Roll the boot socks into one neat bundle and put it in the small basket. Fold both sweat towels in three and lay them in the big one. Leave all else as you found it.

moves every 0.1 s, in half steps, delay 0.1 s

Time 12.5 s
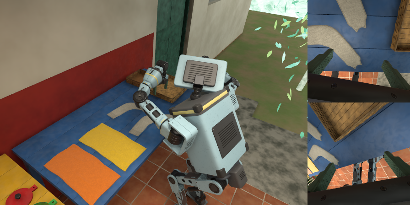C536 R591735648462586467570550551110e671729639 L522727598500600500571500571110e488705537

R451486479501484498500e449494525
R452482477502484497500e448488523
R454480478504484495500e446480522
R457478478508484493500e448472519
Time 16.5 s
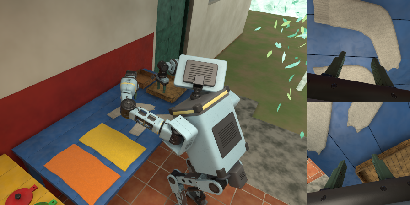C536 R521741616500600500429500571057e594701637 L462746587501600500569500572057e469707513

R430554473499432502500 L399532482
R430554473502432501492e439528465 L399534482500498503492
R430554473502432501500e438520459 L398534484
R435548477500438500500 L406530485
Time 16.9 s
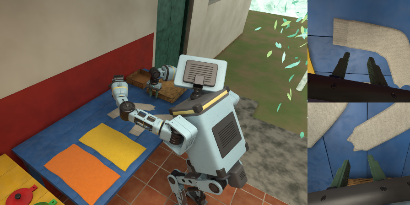C536 R506752610500600500404500527041e580708629 L440754584501600500568500573041e468711513

R462528487500462500500 L446520492
R488510496 L483506500
R502498501500498503500
hold
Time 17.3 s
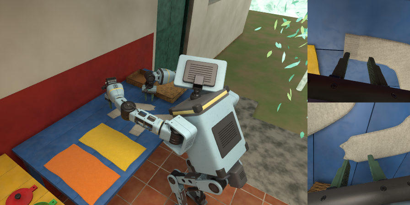C536 R501756608500600500400500510041e576710626 L433756582500600500568500573041e469712516

hold
hold
R499502502 L502504501
R497522500 L503524500500498500500
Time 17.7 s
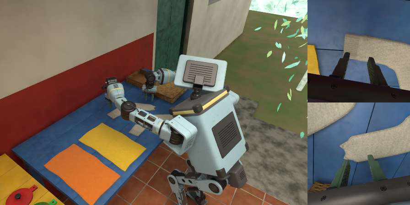C536 R501756608500600500401500510041e576710626 L433756583500600500568500573041e469712515

R497544500 L502548497
R498556499 L501558496e491524486
R500556500 L502558497500498500500e493522490
R500556500 L504556498
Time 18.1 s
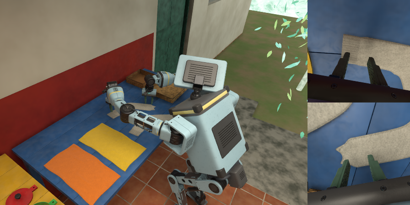C536 R501767608500600500401500510041e576715627 L434767582500600500567500574041e468717513

R500552500 L502554497501498498500
R500534500 L501534496
R500512500 L500512497500498500500
hold
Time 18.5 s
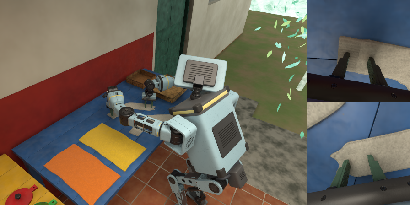C536 R501774608500600500401500510041e576719627 L434774581500600500566500575040e467721512

R500502500500500500490 L500506500500500500490
R500502500500500500490 L500504500500500500490
R500502500500500500490 L500504500498500499490
R500502500500502500490 L500504500498500499490
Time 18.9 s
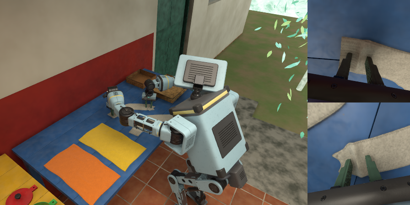C536 R501774608500600500401500510031e576719627 L434774582500600500566500575026e467721512

R500502500500502500490 L500504500500500500490
R499502502500500500490 L500504497500500500490
R499502502500500500490 L500506497500500500492
R500502500500500500492 L500506500498500499494
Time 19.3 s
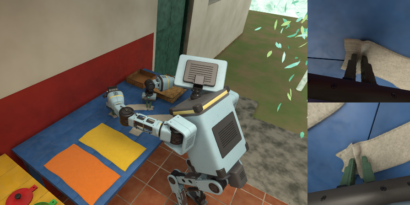C536 R501774608499600500401499511011e576719627 L434774581500600501566500575006e467721511

R500502500500500500495
hold
hold
hold
L500504500500500500490
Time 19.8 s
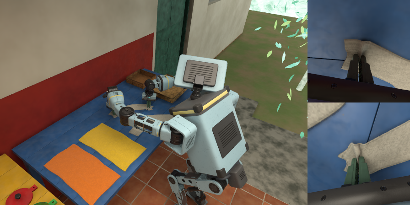C536 R501774608499600500401499511004e576719627 L434774581500600500566500575004e467721512

hold
hold
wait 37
R507470498 L510476493
R516440495e511462508 L521446486
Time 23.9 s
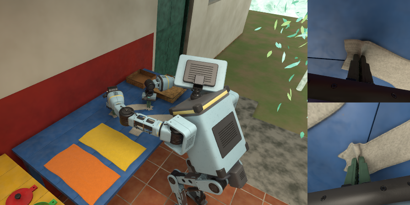C536 R501774608499600500401500511004e576719627 L434774581500600500566500575003e466720511

R524430491500498500500 L528432479
R528440486501496498500 L535440473500496500500
R535454483500492500500 L545454466498492499500e485474449
R544466481498488499500 L556464462498490499500
